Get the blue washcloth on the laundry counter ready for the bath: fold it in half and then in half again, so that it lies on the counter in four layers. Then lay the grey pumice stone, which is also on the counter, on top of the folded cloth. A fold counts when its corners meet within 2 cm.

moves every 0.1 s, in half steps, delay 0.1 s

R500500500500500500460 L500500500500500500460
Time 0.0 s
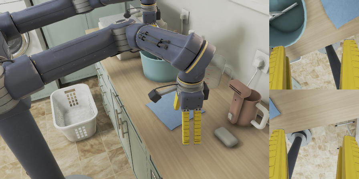C539 R528625356500600500502500400110e484584428 L508617476500600500503500400110e433577513

R504508517502484498460 L506510493498508498460
R513518544507460495460 L515528481497522493460
R519524560510444494500 L520540474496532491500
R520526564512440494500 L523540470496534491460
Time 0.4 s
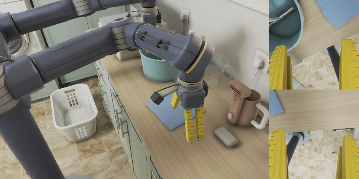C539 R529627360501600503517502401110e482583430 L510620474502600499495499400105e433580512

R518526564512440494460 L523540472496534491460
R518526564512442494460 L523542472496532489460
R518524564512442492460 L520542474494532488464
R518524564512440492465 L520542476494532490500
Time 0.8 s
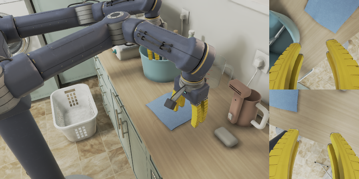C539 R534634376502599513563509423059e479580435 L515630467509599494466497406047e435591509

R518526564512440494500e492480506 L519542478496528491500
R520528564512442494500e493482505 L518544475498524491500
R518530564512442492500 L516544477497524493500
R516534563512442492500 L515544481497524493500
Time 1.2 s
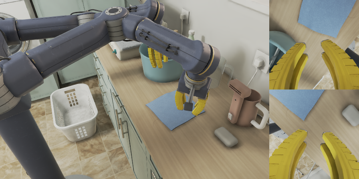C539 R538640390498598522591511460032e477576436 L519639461512599488447497415032e436601505

R519538562512442494500 L517544481496522491500
R519540562512440494500 L515544479496522491500
R519542562512440492500 L515546481497522493500
R517544561512442492500 L515544481497522493500
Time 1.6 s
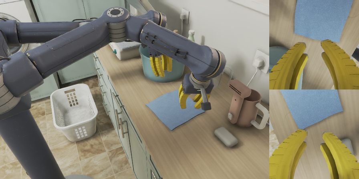C539 R542648404491596528599508506032e477577436 L523649457515597483432498426032e436609501

R516548563512442492500 L515544479497524493500
R518548564512442492500 L517546481497524493500
R515534544508458494500 L511534486497516493500
R506514520503482497500
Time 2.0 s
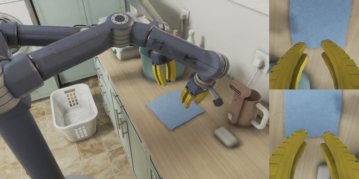C539 R546658417482594530588501548032e480581434 L526659453516596478421499439032e436615495

hold
hold
R500506500 L502508498
R493542505e499520504 L504542491
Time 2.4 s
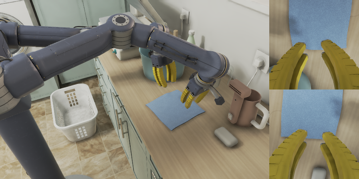C539 R546659419482594530586500552032e480582433 L526660452517596478420500440032e436616495

R488578509 L506576481
R488584509 L508584481
R490568508 L505568485
R495550505 L502550492
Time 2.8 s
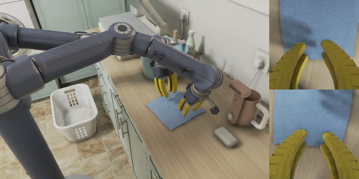C539 R544673420482594530586500551032e480590435 L527673449516596478420500440032e436622489

R500534502 L500534498
R500516500 L500518500
R498506498500500500497 L500506498500500500497
R500506498500500500508 L500504500
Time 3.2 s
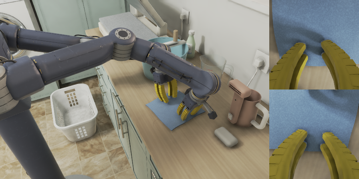C539 R544680421482594530586500551032e479596435 L528680448517596478420500440032e435625487

hold
hold
R498504500500500500510
R498504500500500500490
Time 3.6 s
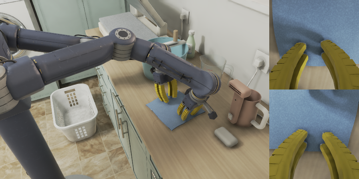C539 R544680421482594530586500551031e479596435 L528680448517596478420500440031e435625487

R498504500502500500490
hold
R500504500500500502500
L500504500
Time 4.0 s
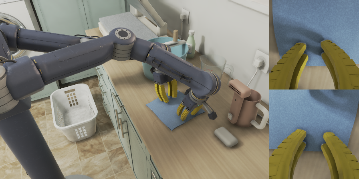C539 R544680421482594530586500551032e479596435 L528680448517596478420500440031e435625487

hold
R498504500500500500490 L500504500500500500490
R500506500500500500490 L500506500500500500490
R500506500500500500490 L500506500500500500490
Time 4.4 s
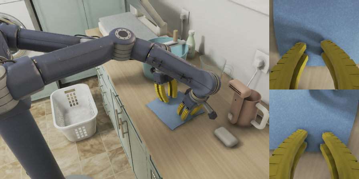C539 R544680421482594530586500551031e479596435 L528680448517596478420500440031e435625487

L500506500500500500490
L500504500500500500490
R498506500502500500490 L500504500500500500490
R498506500502500500490 L500504500500500500490
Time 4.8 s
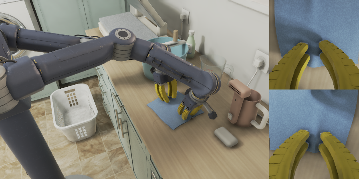C539 R544680421482594530586500551023e479596435 L528680448517596478420500440019e435625486

R500506500500500500490 L500506502500500500493
R500506500500500502490 L500506502500500500493
R498506500500500502493 L500506502500500500493
R498506500500500500493 L500506502500500500493
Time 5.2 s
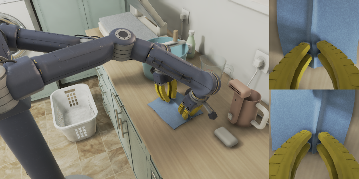C539 R544680421482594530586500551013e479596434 L528681448517596478420500440013e435625486

hold
R500500500 L502500502
R504478499 L504478501
R509454498 L508454500
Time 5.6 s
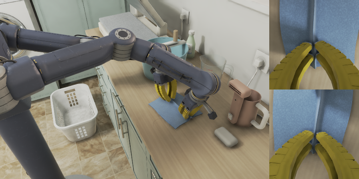C539 R544680421482594530586500551004e479596435 L528680448517596478420500440005e435625486

R515438495 L515436497
R521432497502500498500 L521432497500500498500
R528432496 L528432496501500494500
R532430495503500497500 L532430495502500492500
